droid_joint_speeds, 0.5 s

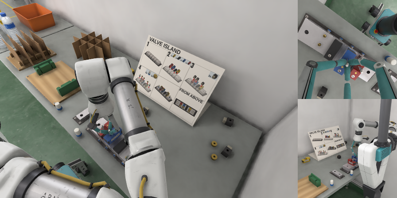R joints 95 72 -79 132 -82 98 146, 338 -240 114, 1 1 -100, -8 100 1, 2, tips 0 -9 198, 6 4 198, -5 3 198. Torso joints 304. Base. Camera 173 -570 696, 51 42 -75, 65 -76 2

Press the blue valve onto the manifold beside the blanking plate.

[-0.01, 0.02, 0.00, 0.04, -0.06, -0.03, 0.02, 0.74, 0.000, 0.000, 0.000, 0.000, 0.000, 0.000, 0.000, 0.000, 0.000, 0.000, 0.000, 0.000, 0.000]
